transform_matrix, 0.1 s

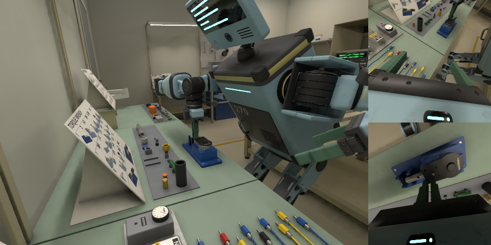R 348 -45 87, 0 -1 -100, 14 99 -1, 7. L 274 405 195, 34 -75 -58, -91 -41 0, 110. Base. Camera 631 651 368, -31 -91 -28, -94 34 -6
right matrix: -0.990 0.143 -0.001 0.348 0.143 0.990 -0.013 -0.045 -0.001 -0.013 -1.000 0.087; gripper: 0.007
left matrix: 0.231 -0.913 0.336 0.274 -0.527 -0.408 -0.746 0.405 0.818 -0.005 -0.575 0.195; gripper: 0.110
base: 0.000 0.000 0.000

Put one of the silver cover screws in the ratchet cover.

right matrix: -0.905 0.426 -0.001 0.348 0.426 0.905 -0.005 -0.046 -0.001 -0.004 -1.000 0.085; gripper: 0.000
left matrix: 0.232 -0.913 0.336 0.274 -0.527 -0.408 -0.746 0.406 0.818 -0.004 -0.575 0.195
